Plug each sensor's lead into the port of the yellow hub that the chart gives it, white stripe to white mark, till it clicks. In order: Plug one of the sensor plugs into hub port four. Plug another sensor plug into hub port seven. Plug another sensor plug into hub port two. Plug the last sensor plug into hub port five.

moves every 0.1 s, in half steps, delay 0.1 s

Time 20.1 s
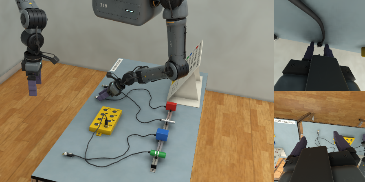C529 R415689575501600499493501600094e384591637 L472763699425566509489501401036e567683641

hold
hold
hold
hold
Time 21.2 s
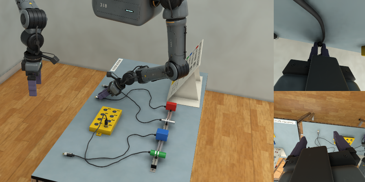C529 R415689575501600499493501600094e384591637 L473760699425566509489501401015e569682639

L512440474532472494500
L513446468548460492500
L513458461556450490500
L512468458561446489500
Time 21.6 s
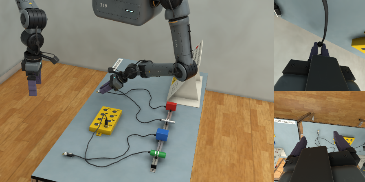C529 R415689575502600499493501600094e384591637 L475748693426567510514529405015e581679635

L514474459561446489500
L513478454560446488500
L514482452560444488500
L513486449560444488500
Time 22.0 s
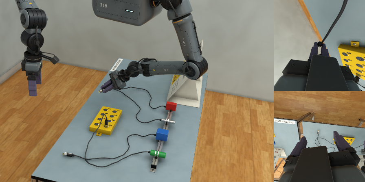C529 R415689575502600499493501600094e384591637 L478742683428569511552563441015e591674634

L513488449558444487500
L512492448558444487500
L510494447559442485500e523482482
L510496447559442485500
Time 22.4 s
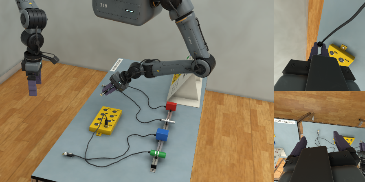C529 R415689575502600499493501600094e384591637 L481740671431571512571570500015e598669631

L507498448556442486500
L506502449556442486500
L506504449557442484500
L505506447557442484500
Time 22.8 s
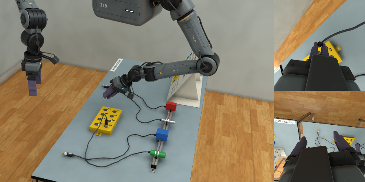C529 R415689575502600499493501600094e384591637 L483740659433573513565549558015e601667629

L504508446555440485500
L499512442553442484500
L495516437547450485500
L490524437531466492500
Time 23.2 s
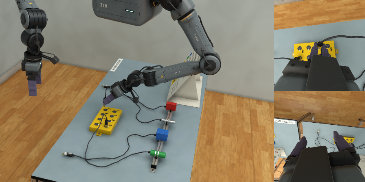C529 R415689575502600499493501600094e384591637 L483743647436575514534511593015e601666627

L487532446515484495500
L482530465506494499500
L481522478
L491512492
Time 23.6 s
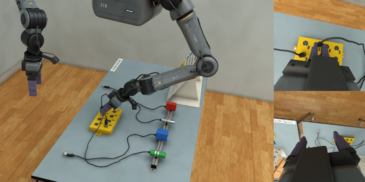C529 R415688575501600499493501600094e384591637 L480749636436576515523500597015e596669625

L498504496
hold
hold
hold
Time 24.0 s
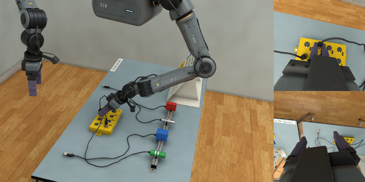C529 R415689575501600499493501600094e384591637 L479750636436576515523500597015e595669625

hold
L501504503
L501510503
L499512502
L500512500
